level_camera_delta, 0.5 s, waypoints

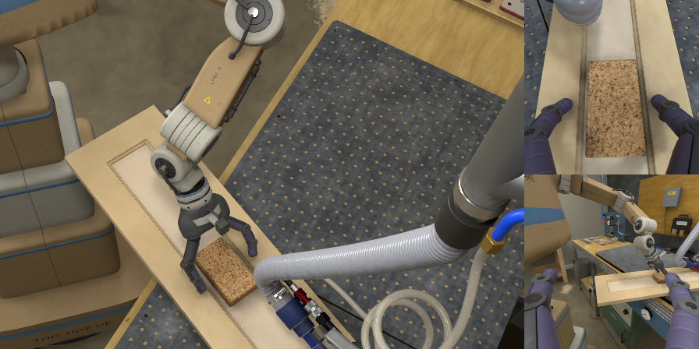R -432 1093 630, 89 7 45, 45 4 -89, 126, tips 0 -74 146, 0 74 147. L 39 1333 556, 38 79 -48, -78 -1 -62, 96, tips 0 56 146, 0 -56 147. Camera 1369, 7 87 49, 100 -8 0

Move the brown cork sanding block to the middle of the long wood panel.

R499500500 L479456528503500501501t500501500i500500500
